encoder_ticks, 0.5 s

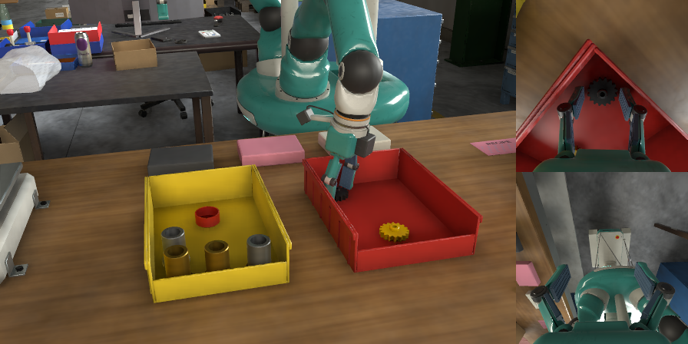R joints -45 39 69 -14 87 47, 431 83 266, 0 0 -100, 0 -100 0, 96. L joints 83 31 72 5 63 -135, 147 707 22, 10 -12 -99, -77 -64 0, 56. Torso joints 530. Camera 451 1553 484, -16 -89 -43, -98 19 -3
1540,2490,2830,1887,3036,2586,96,2988,2406,2869,2101,2760,509,56,530

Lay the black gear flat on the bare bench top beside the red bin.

1540,2490,2830,1887,3036,2586,96,2988,2407,2869,2101,2759,509,40,530
